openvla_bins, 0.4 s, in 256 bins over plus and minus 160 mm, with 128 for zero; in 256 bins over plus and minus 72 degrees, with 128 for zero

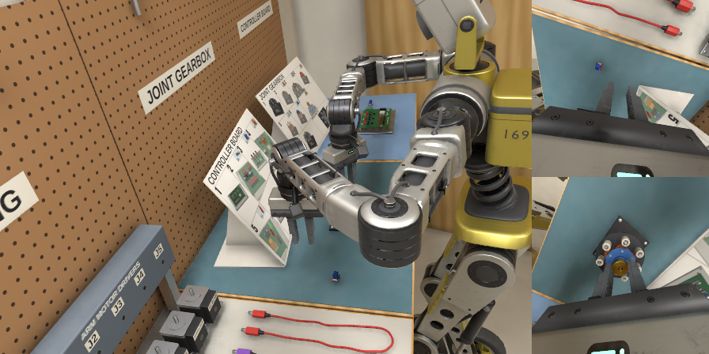R 216 19 1116, 17 85 50, -81 41 -42, 25. L 83 134 933, 18 85 50, -95 2 30, 24. Base. Camera 728, -18 -85 -50

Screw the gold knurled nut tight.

128 128 128 135 161 147 0 128 128 128 128 128 128 55 128 128 128
